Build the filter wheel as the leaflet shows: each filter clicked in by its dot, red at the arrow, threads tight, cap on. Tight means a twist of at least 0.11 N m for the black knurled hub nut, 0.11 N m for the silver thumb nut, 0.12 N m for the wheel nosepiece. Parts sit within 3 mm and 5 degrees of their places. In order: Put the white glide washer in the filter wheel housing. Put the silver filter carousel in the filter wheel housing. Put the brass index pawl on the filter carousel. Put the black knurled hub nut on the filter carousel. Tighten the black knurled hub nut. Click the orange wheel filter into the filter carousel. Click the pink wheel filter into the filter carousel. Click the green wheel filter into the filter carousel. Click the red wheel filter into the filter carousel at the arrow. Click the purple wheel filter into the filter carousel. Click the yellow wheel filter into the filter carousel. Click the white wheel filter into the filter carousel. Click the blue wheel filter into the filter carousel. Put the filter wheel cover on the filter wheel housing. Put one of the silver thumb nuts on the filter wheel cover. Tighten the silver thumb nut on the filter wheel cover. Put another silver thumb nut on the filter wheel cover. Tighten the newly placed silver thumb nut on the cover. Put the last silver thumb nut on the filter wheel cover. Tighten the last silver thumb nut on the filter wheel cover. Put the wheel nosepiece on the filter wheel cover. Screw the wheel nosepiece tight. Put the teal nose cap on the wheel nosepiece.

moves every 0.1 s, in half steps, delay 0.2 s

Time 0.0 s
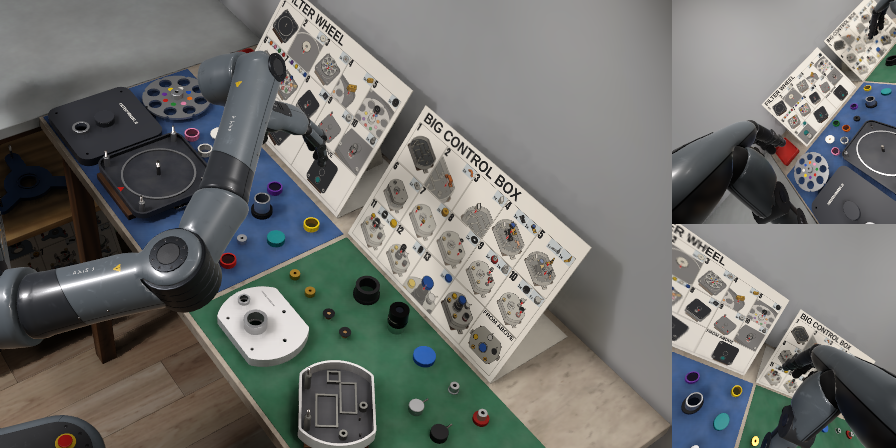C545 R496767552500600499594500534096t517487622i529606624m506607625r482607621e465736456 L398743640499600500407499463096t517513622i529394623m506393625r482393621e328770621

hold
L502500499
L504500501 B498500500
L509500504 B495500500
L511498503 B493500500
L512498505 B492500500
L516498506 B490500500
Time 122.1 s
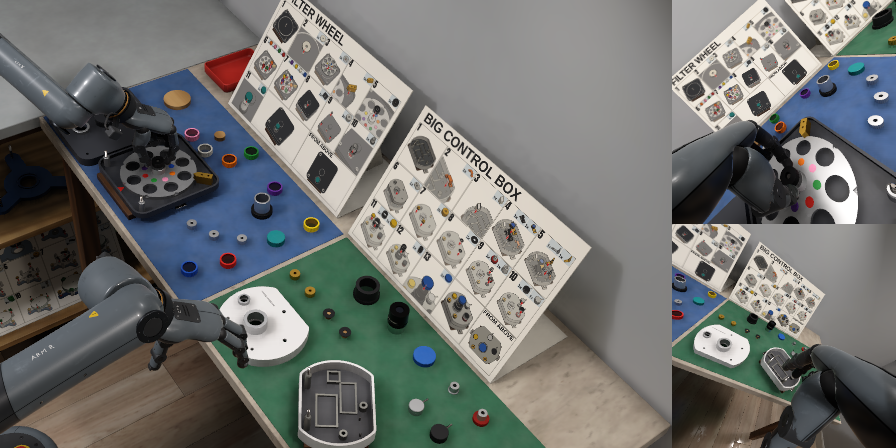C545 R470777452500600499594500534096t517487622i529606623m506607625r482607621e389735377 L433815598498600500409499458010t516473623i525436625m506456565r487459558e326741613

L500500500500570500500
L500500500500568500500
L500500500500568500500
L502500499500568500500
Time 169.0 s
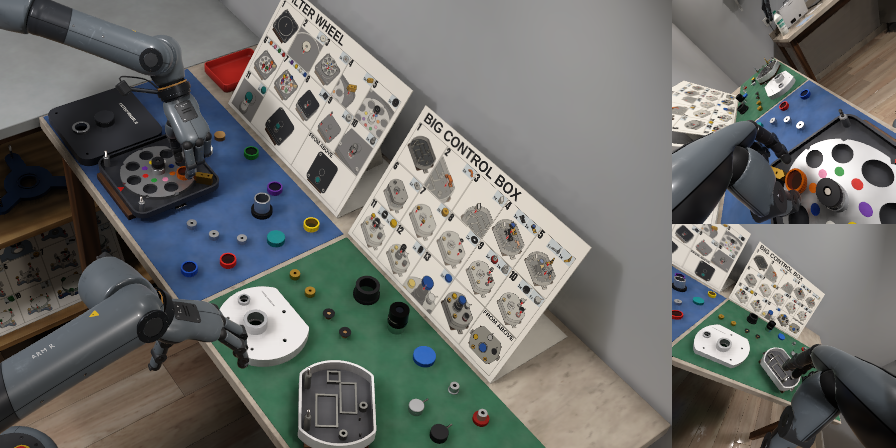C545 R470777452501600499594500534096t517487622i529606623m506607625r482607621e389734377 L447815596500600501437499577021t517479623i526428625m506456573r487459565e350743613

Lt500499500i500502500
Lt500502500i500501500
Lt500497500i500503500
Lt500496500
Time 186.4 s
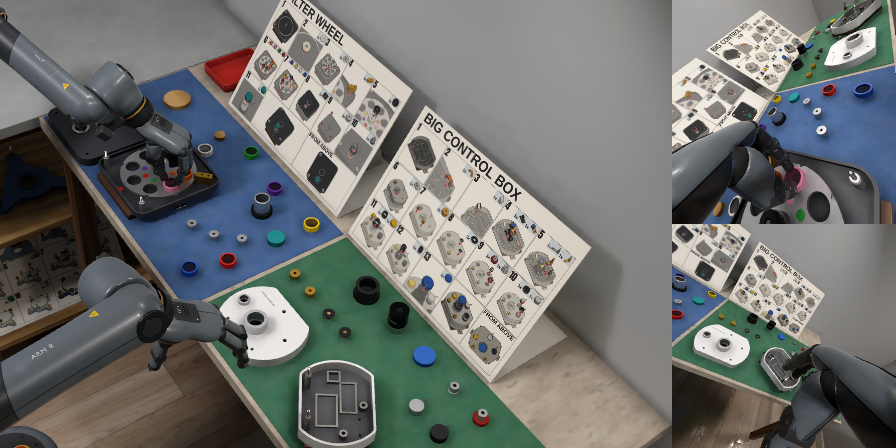C545 R470777451501600499594500534096t517487622i529606623m506607625r482607621e389734377 L441816588499600501400499507002t517467624i525441624m506456575r487460567e334739614

L496510501i500498501
L496512501
L498514501i500497501
L498516501
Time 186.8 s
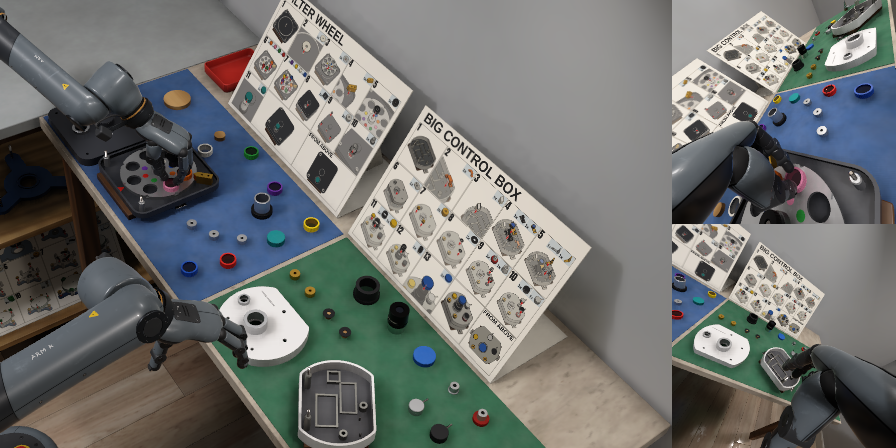C545 R470777451501600499594500534096t517487622i529606623m506607625r482607621e389734377 L441816588500600500400500507002t517467624i525442625m506456575r487460567e334740614

L498516501
Li500496501
Li500495501
hold
Li500494502
L496512501
L497506503i500494502
L499496502i500494502
L501478502
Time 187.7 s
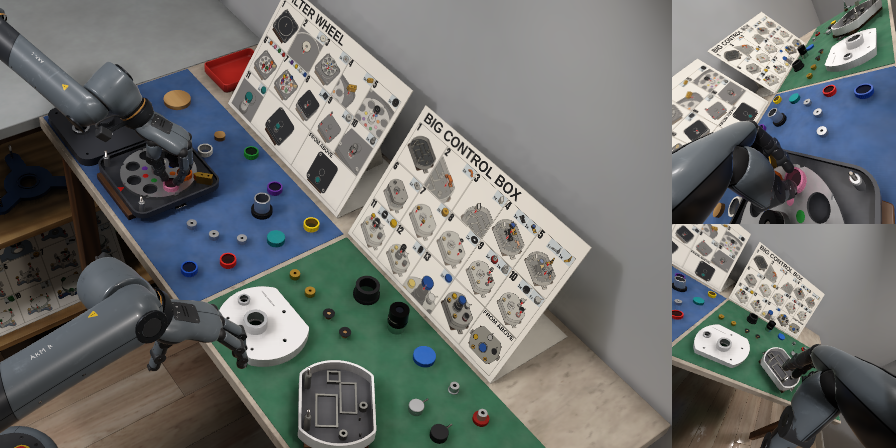C545 R469777451501600499594500534096t517487622i529606623m506607625r482607621e389734377 L441816588500600500400500507002t517467624i525442624m506456575r487460567e334740614

L508462506500502500500t500501500i500496500
L521454515500506500500i500501499
L535464530500514500500t500504500i500500499
L552484544500520500500
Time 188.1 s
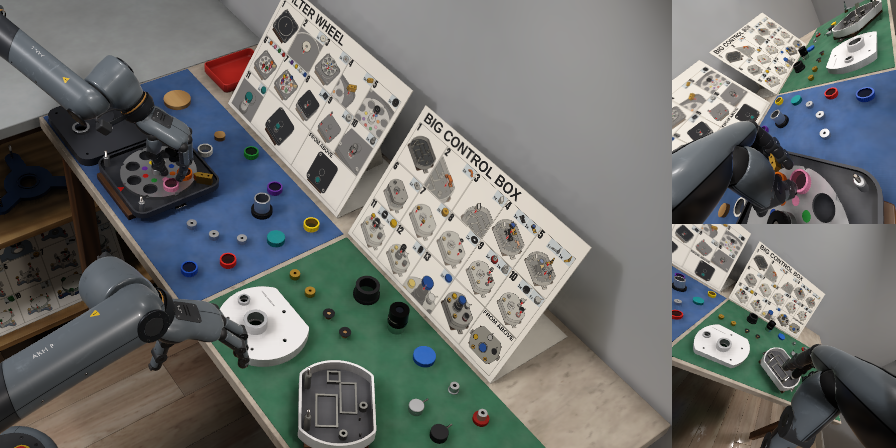C545 R470777452500600499594500534096t517487622i529606623m506607625r482607621e389734377 L441812588500600500400500508005t517467624i525436626m506456575r487460567e333739613

L561500556501524502500t500505500i500497500
L565508561501526502500
L562506559500526500500t500504500i500496500e571514493
L560504560501526498500t500504500i500496500e572522490
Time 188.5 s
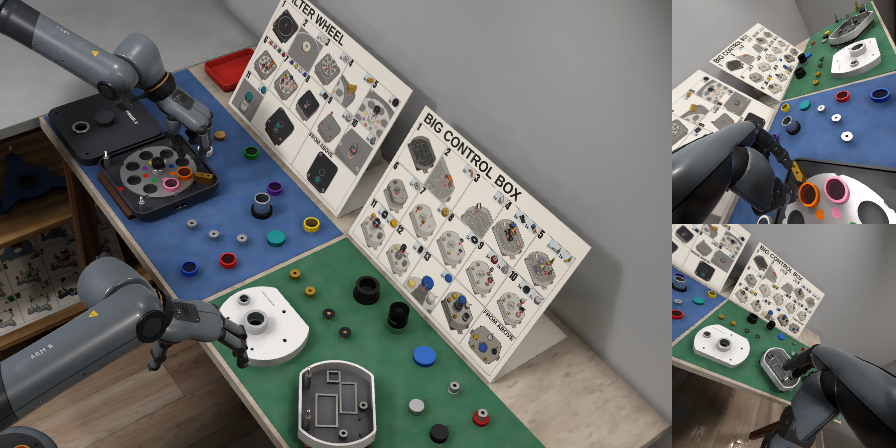C545 R470777451501600499594500534096t517487622i529606623m506607625r482607621e389734377 L451808597499600500402499521009t517472624i525435625m506456575r487460567e342738613

L562502559501526498500
L564506557502524499500t500504500i500496500
L561510554502522499500
L556512551502520499500t500504500i500496500
